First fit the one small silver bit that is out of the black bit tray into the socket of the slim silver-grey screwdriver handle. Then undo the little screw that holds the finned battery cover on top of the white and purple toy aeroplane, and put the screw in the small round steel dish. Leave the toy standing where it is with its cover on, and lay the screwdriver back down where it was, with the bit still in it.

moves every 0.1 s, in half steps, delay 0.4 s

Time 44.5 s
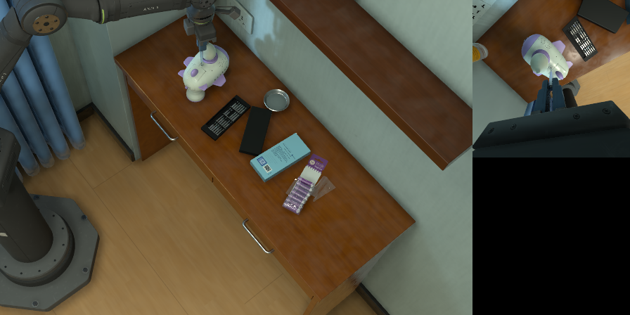C564 R492873524501600500545500411007

R500504500500394500500
R500504500500394500500
R500504500500394500500
R500504500500394500500
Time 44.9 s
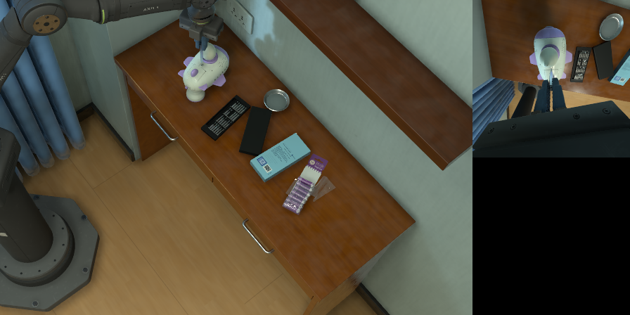C564 R492873524500600500595500468007

R501504498500400500500
R501504498498438499500
hold
R500504500500496500500
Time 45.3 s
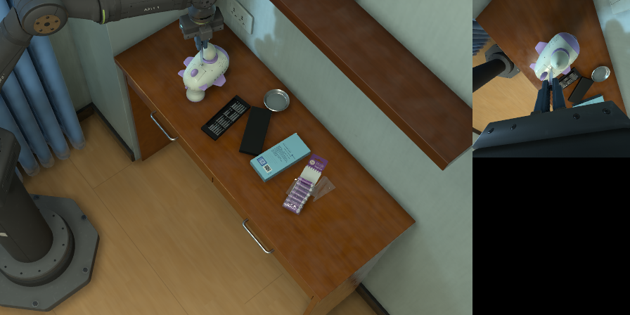C564 R492873524500600500590500544007

R500504500500500500500
hold
hold
R501498498
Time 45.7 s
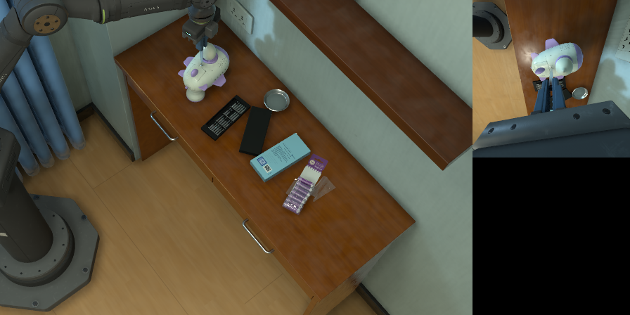C564 R492873524500600500559500580007

R501494498500508500500
R500492500500544500500
R500496500500586500500
R500498500498602499500
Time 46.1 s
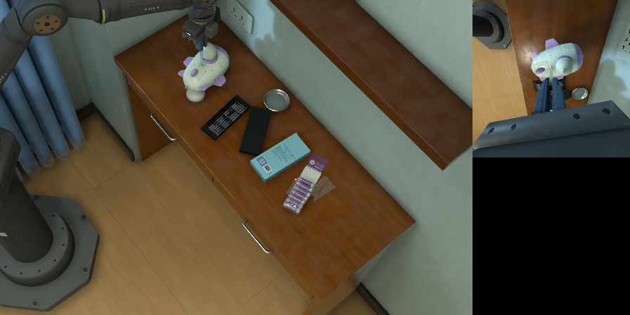C564 R492873524500600500559500581007

R500500500498606499500
R499500502500606500500
R500500500500608500500
R500500500500606500500
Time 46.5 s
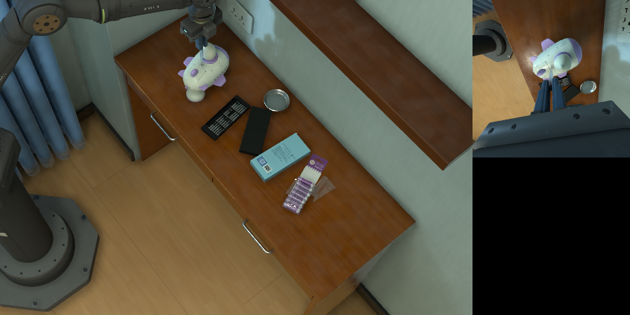C564 R492872524500600500582500558007

R500500500500606500500
R500500500500608500500
R500500500500606500500
R500500500500608500500
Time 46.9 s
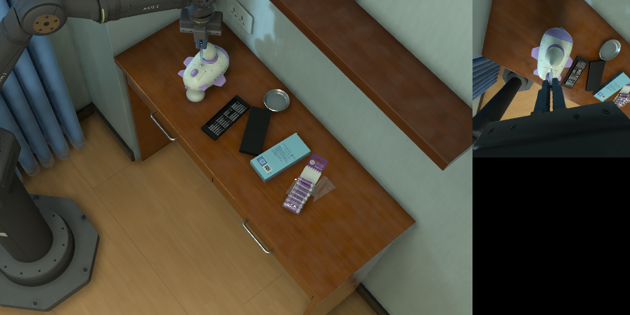C564 R492872524500600500598500482007

R500500500500608500500
R500500500500606500500
R500500500500606500500
R500500500500608500500
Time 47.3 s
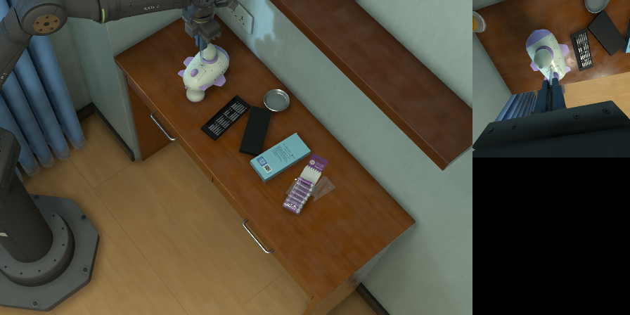C564 R492873524500600500557500418007

R500500500500606500500
R500500500500606500500
R500500500500608500500
R500500500498608499500
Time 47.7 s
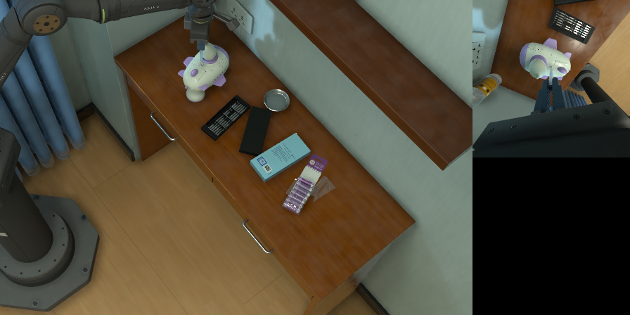C564 R492873524500600500480500402007

R500500500498608499500
R500498500500606500500
R500498500501606498500
R500500500500606500500
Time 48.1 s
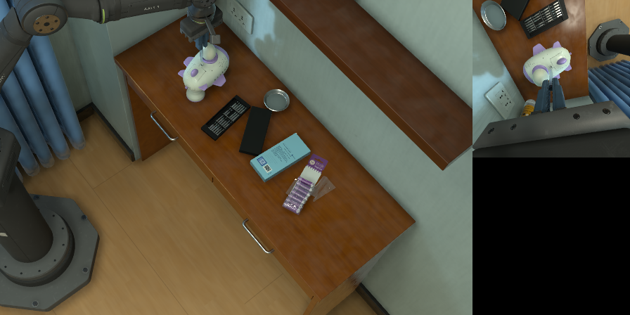C564 R492873524500600500416500445007

R500500500500598500500
R500500500500564500500
R500500500500524500500
hold
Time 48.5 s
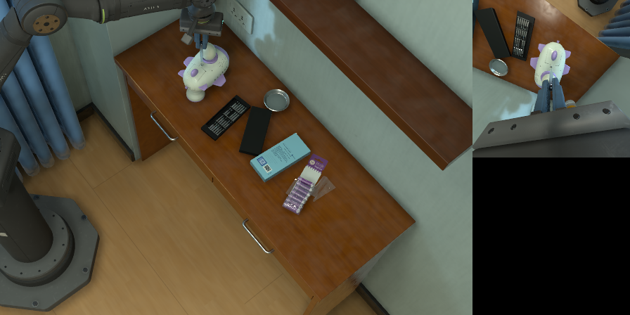C564 R492872524500600500403500523007

hold
hold
R500500500500520500500
R500500500500538500500
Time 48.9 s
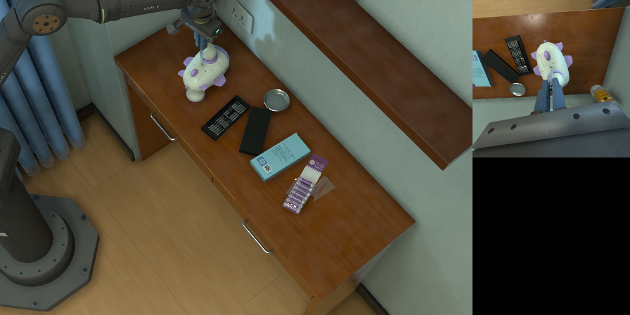C564 R492872524500600500424500564007

R500500500500528500500
hold
hold
hold
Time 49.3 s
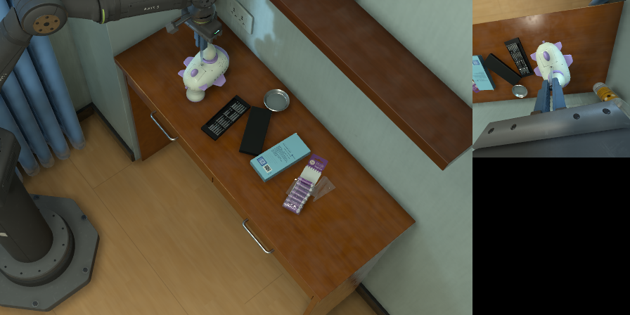C564 R492873524500600500430500572007

hold
R500502500
R500506500
R500506500
R500506500
R500504500500492500500
R500504500500480500500
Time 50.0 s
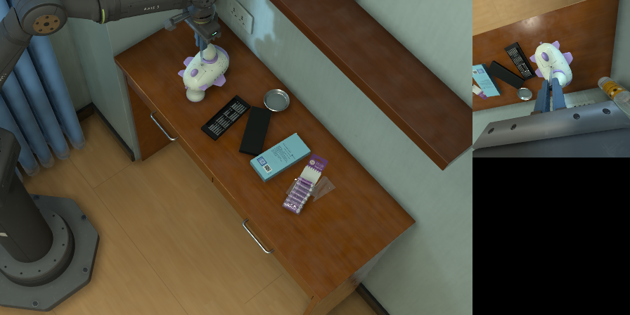C564 R492873524500600500436500577007

R500504500500446500500
R500504500500412500500
R500504500500396500500
R500504500500396500500
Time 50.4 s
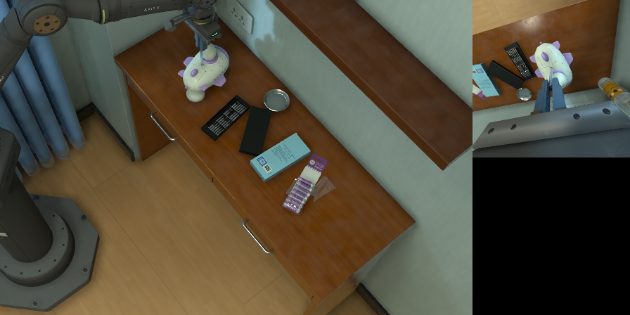C564 R492873524500600500435500576007

R500504500500394500500
R500504500500394500500
R500504500500396500500
R500504500500394500500
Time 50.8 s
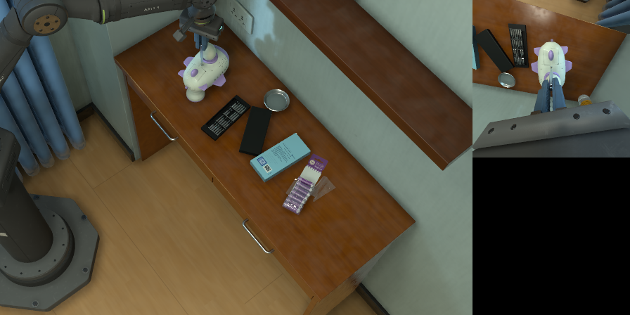C564 R492873524500600500405500530007

R500504500500392500500
R500504500500392500500
R500504500500394500500
R500504500499396502500
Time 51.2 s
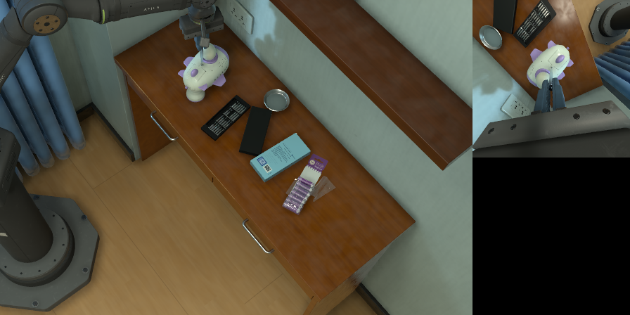C564 R492873524500600500411500455007

R500504500499394502500
R498504499500394500500
R498504499500394500500
R500504500500394500500
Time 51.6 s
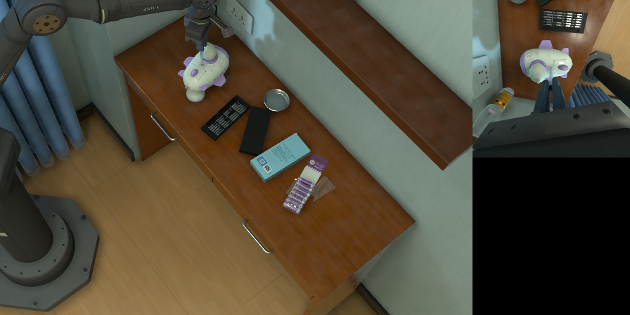C564 R492873524500600500470500405007

R500504500499394502500
R500504500500394500500
R500504500500394500500
R500504500500396500500
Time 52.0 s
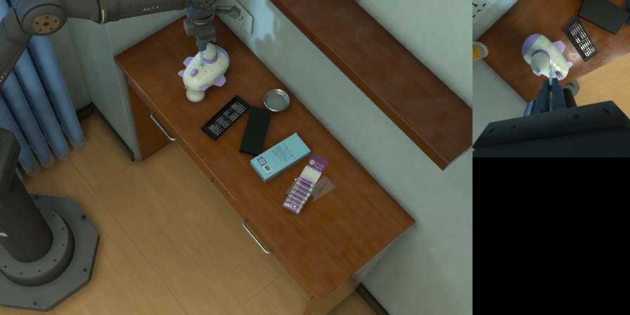C564 R492873524500600500546500411007

R500504500500394500500
R500504500500392500500
R500504500498394499500
R501504498498402499500
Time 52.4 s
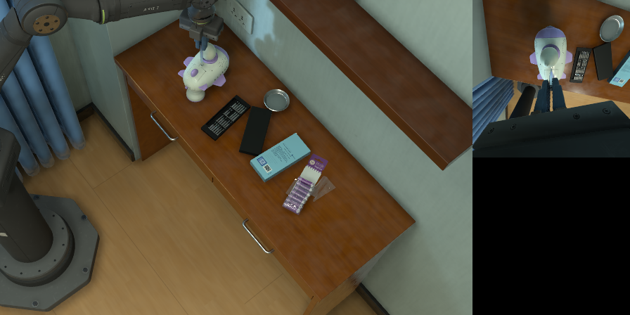C564 R492873524500600501595500470007

R501504498500436500500
hold
hold
R500504500498500499500
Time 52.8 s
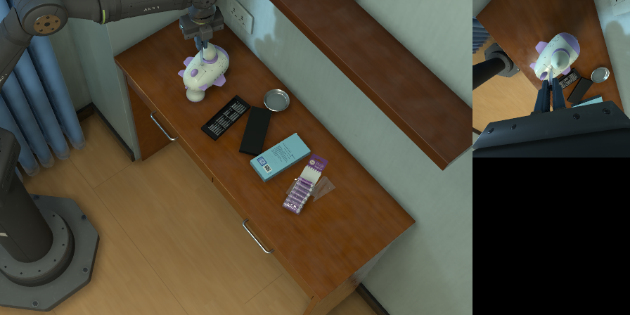C564 R492873524500600500589500546007

hold
hold
R501498498
R501494498500508500500
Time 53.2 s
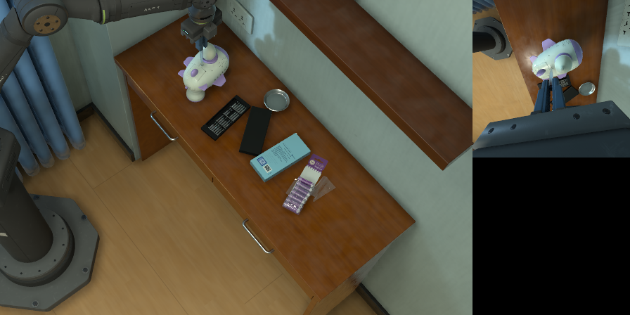C564 R492873524499600500573500569007

R500492500500546500500
R500496500500586500500
R500498500500606500500
R500500500500610500500
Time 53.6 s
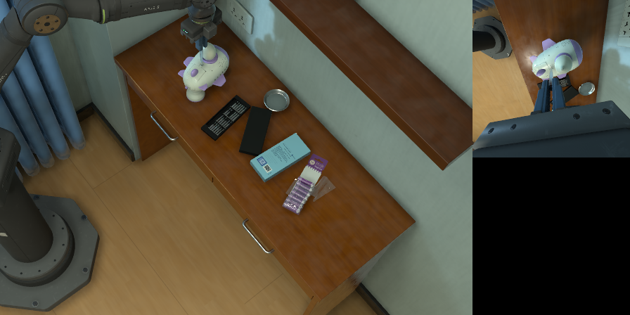C564 R492873524500600500572500569007

R500500500498610499500
R500500500498608499500
R500498500500608500500
R500498500500606500500
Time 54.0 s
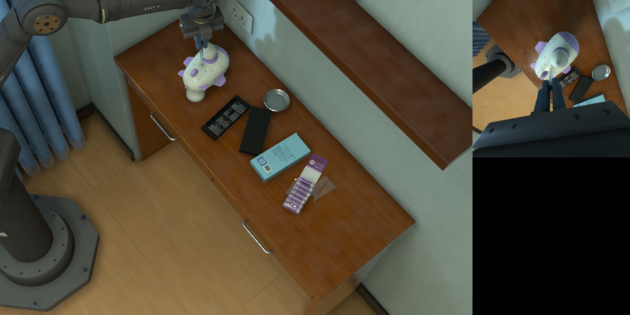C564 R492873524500600500597500524007

R500500500500606500500
R500502500500608500500
R500500500500608500500
R500500500500608500500
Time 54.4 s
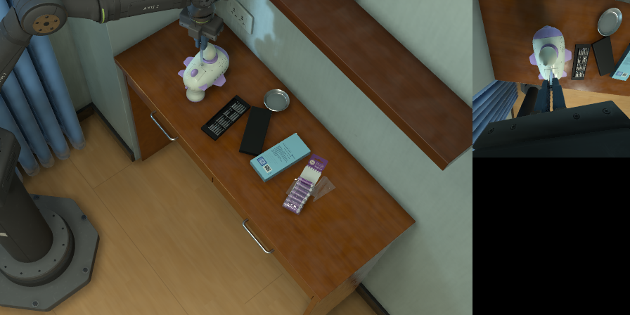C564 R492872524500600500583500445007

R500500500500608500500
R500500500500608500500
R500500500500610500500
R500500500500610500500
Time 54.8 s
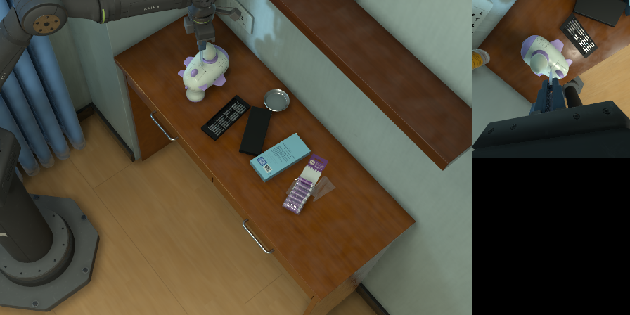C564 R492872524500600500518500402007

R500500500498608499500
R500500500498610499500
R500500500501610498500
R500500500501610498500
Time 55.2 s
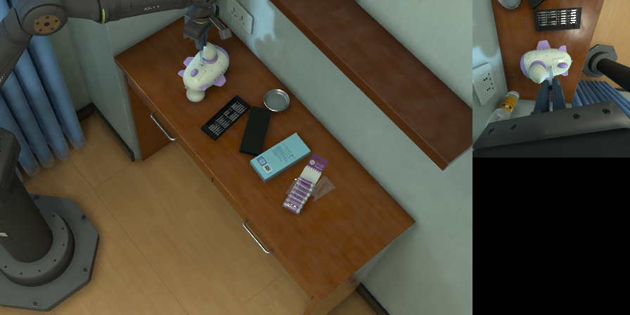C564 R492872524499600500441500419007

R500498500500610500500
R500500500500610500500
R500500500500610500500
R500500500500602500500
